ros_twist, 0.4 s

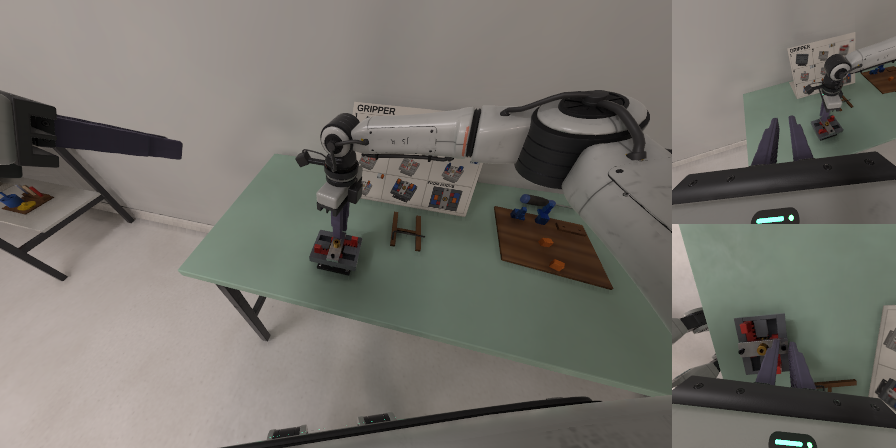R 533 -64 82, 1 0 -100, 82 -57 1, 18. L 455 191 376, 69 -43 -58, -53 -85 0, 19. Base. Head -7 48. Camera 149 -9 530, 67 -8 -74, -11 -99 0

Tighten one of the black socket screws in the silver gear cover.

right_twist: {linear: {x: 0.001, y: 0.000, z: -0.002}, angular: {x: 0.00, y: 0.01, z: 1.91}}
right_gripper: {position: 0.018}
left_twist: {linear: {x: 0.000, y: 0.000, z: 0.000}, angular: {x: 0.00, y: 0.00, z: 0.00}}
left_gripper: {position: 0.019}
cmd_vel: {linear: {x: 0.000, y: 0.000}, angular: {z: 0.000}}
head: {pan: 0.00, tilt: 0.00}
